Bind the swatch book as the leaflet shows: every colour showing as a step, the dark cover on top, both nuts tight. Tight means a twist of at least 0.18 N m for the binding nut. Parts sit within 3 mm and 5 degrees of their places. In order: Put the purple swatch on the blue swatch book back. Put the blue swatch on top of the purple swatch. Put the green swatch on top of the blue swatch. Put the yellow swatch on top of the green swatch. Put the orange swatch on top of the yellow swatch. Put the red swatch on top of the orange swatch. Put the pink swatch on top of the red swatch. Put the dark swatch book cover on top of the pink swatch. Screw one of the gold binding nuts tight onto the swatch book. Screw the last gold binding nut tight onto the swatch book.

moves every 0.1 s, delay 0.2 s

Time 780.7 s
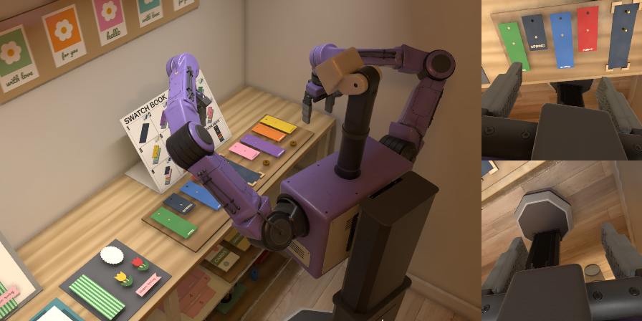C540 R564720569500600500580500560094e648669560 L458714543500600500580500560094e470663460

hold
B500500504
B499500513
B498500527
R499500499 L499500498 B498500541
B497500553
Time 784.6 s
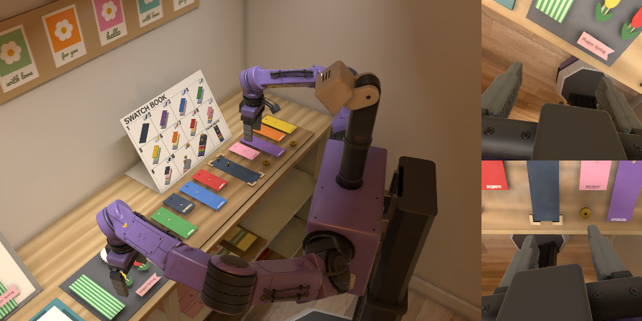C540 R510742575499600499544501590063e590704596 L428748426500600500529500596094e493679374

R503535556501508500500
R503536557501507500500
R503536555501507500500
R503538548501506500500
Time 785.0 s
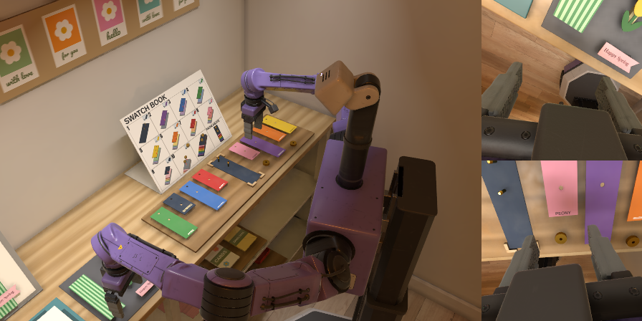C540 R511753591499600499551501586063e595713596 L426756419500600500529500596094e492682371

R502539538501505500500
R501536525
R500530514
R499518506
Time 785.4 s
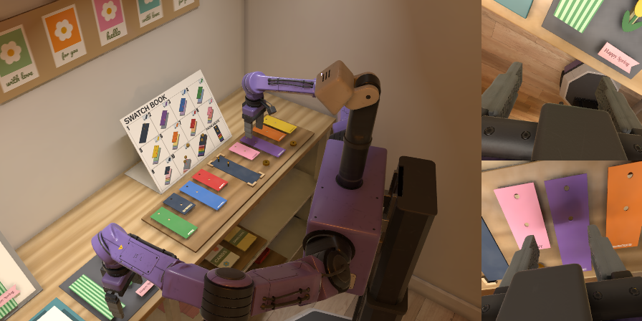C540 R513765609500600499558501582063e595716596 L426757419500600500529500596094e492682371

R499509502
hold
R500500500
hold
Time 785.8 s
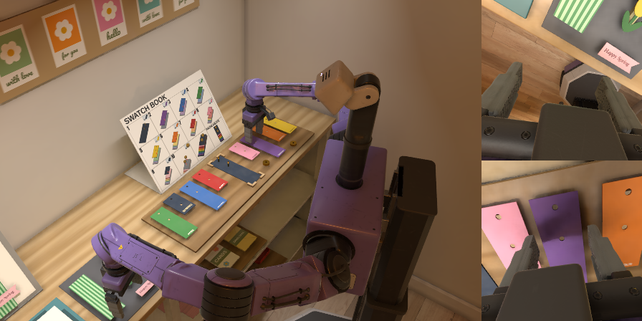C540 R513775614500600500559500581063e595716596 L426757419500600500529500596094e492682371

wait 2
R500505499
R500511498500501500500
R500515498
R500515499
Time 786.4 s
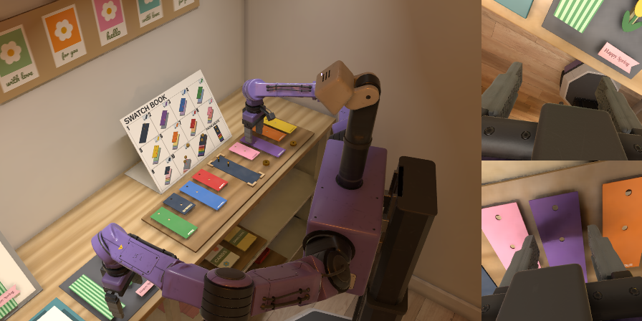C540 R513775614500600500559500581063e595716596 L426757419500600500529500596094e492682371

R500511500
hold
hold
R500500499500500500460
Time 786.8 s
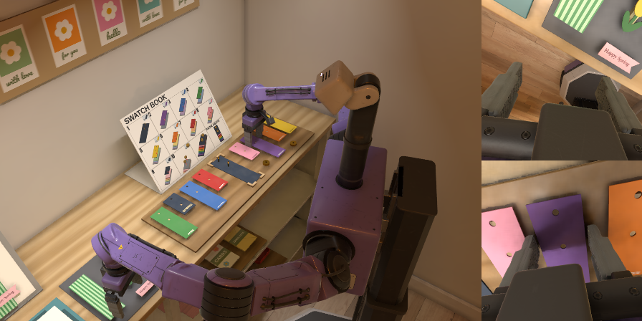C540 R513780613500600500560500580063e595716596 L426757419500600500529500596094e492682371

R500499499499500500460
R500499500499500500490
R500499500500500500490
R500498500500500500490
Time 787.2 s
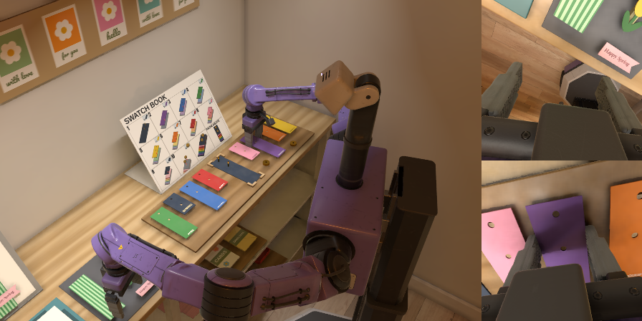C540 R513781613500600500560500580057e594716596 L426757419500600500529500596094e492682371

R500490500
R499480499
R494473493
R487472484
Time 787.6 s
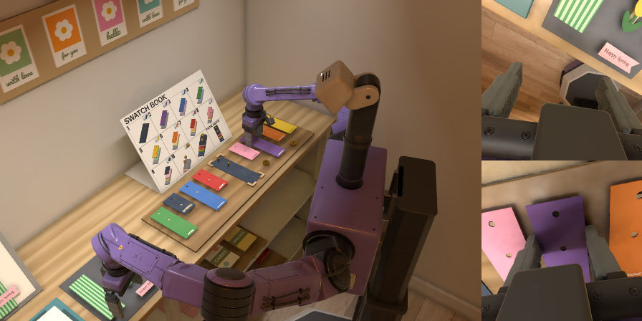C540 R513780613500600500560500580057e595716596 L426757419500600500529500596094e492682371

R476480470
R468490460
R469498460500499500500
R476501469
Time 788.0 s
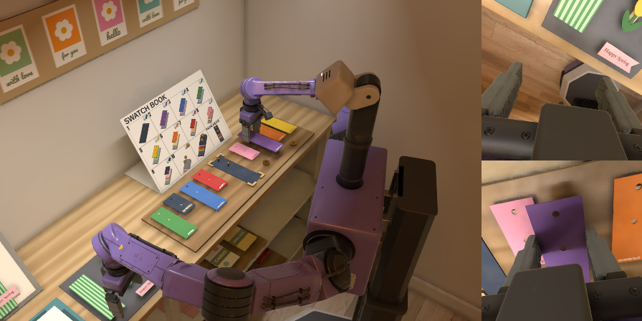C540 R510772610500600499560501580057e592712597 L426756419500600500529500596094e492682371

R486501482 L500500500
R494501492
hold
hold
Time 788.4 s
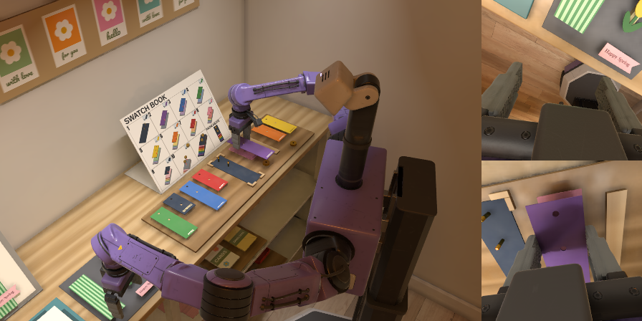C540 R500771598500600500559500581057e583703596 L426757419500600500529500596094e492682371

hold
R496500493
R491500485e489495499
R482501473e478488497
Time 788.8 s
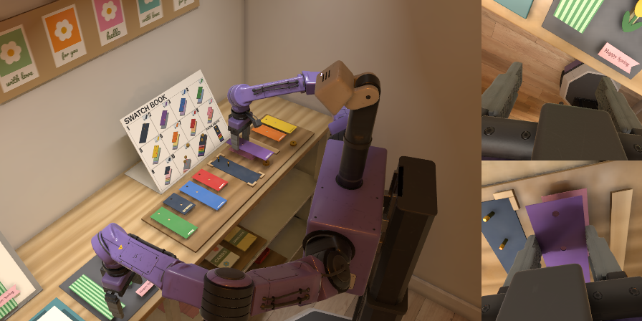C540 R500771597500600500559501581057e583703596 L426757419500600500529500596094e492682371

R475502465e470485495
R471505461
R472507462
R478509470
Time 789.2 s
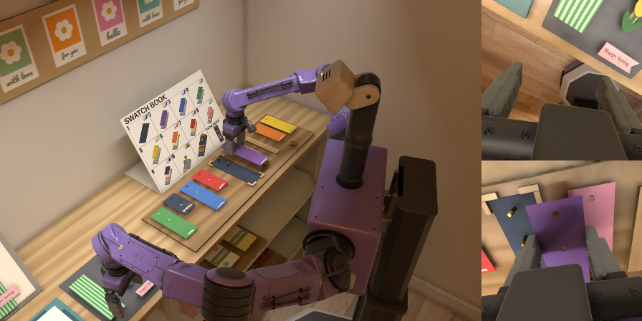C540 R495771590500600500559500581057e577699596 L426757419500600500529500596094e492682371

R486510480
R493508490
hold
hold
